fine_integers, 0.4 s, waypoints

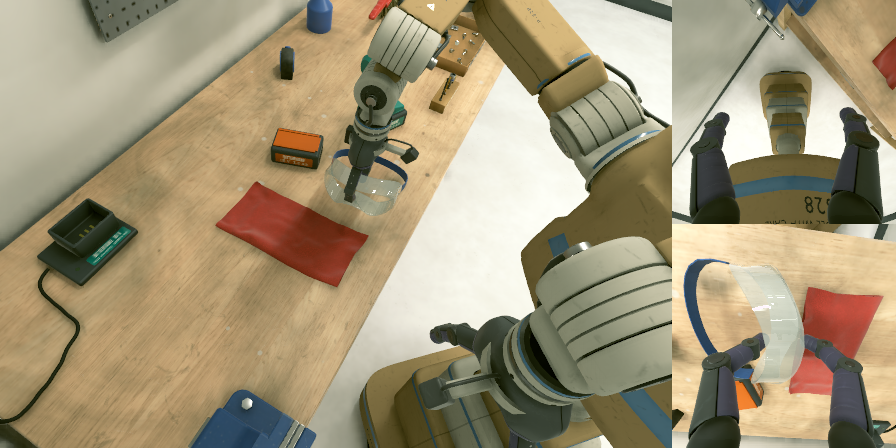R 306 -426 101, 1 -2 -100, 66 75 0, 36, tips 0 -25 146, 0 27 146. L 347 5 277, 0 0 -100, 0 -100 0, 126, tips 0 75 146, 0 -74 147. Camera 536 38 709, -22 -52 -82, -96 27 9
30561,-42647,10122,10978,29254,-178,3579,0,-2536,14602,0,2703,14616,34712,492,27679,-31399,7,15,12610,0,7457,14601,0,-7409,14653

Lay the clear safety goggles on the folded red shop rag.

35170,-39427,10273,4136,31047,-40,2118,0,-1660,14376,0,1424,14289,34702,469,27684,-31414,4,5,12610,0,7457,14601,0,-7409,14653
